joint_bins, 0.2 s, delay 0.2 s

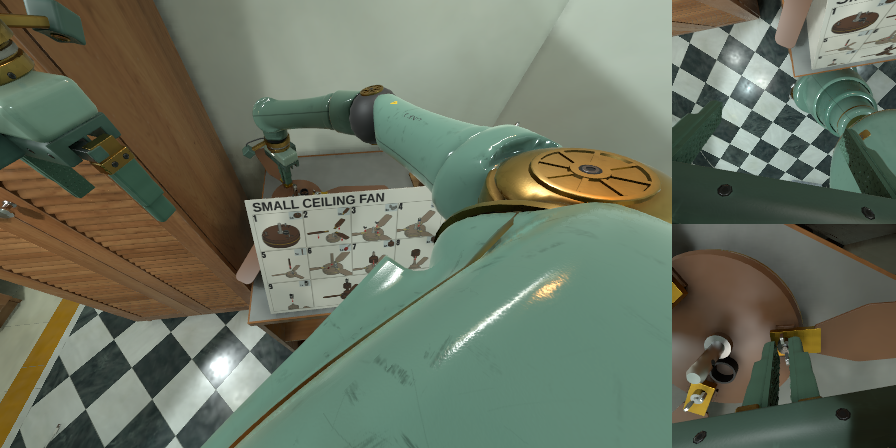R joints 82 32 -95 48 116 -87 -44, 599 -330 890, 0 1 -100, 100 -7 0, 11. L joints 120 12 -89 92 153 -117 58, 404 -4 1208, 0 0 -100, -89 -46 0, 110. Torso joints 370. Base. Head -46 54. Camera 106 -52 1396, 40 -42 -81, -72 -70 0

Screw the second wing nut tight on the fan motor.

129 128 127 128 129 129 150 0 128 128 128 128 128 128 128 255 128 128 128 128 128 128
